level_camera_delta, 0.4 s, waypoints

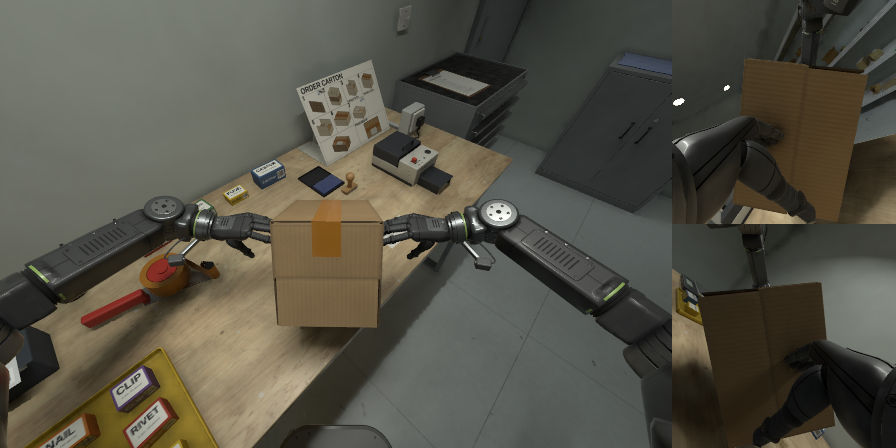R 130 472 341, -59 81 6, -81 -59 -1, 81, tips 12 -10 103, 18 89 104, 4 89 106, -10 91 102, -23 88 85. L -155 475 345, 58 81 4, -81 58 5, 81, tips 12 10 103, 18 -89 104, 3 -89 105, -10 -91 102, -23 -88 86. Base. Head 0 49. Camera 1537, 0 75 66, 100 0 0

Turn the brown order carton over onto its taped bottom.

R504492475467498503500t500500500i501506497m500514496r500500500l500500500 L515491473466499498500t500500500i501490495m499489498r500501501l499499500 B500499499 E495500
